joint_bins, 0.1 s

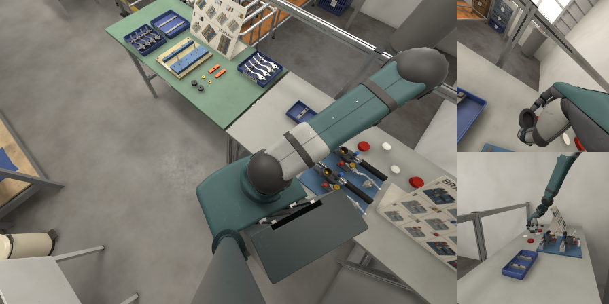R joints 85 54 99 -10 0, 132 -601 151, 0 1 -100, 9 -100 -1, 25, tips 15 18 124, 15 73 125, 7 44 67. Torso joints 857. Base. Head -25 68. Camera -8 149 934, 34 -16 -93, -42 -91 0

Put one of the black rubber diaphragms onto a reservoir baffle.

132 118 144 121 128 27 128 128 128 128 128 128 128 128 128 128 128 128 128 128 128
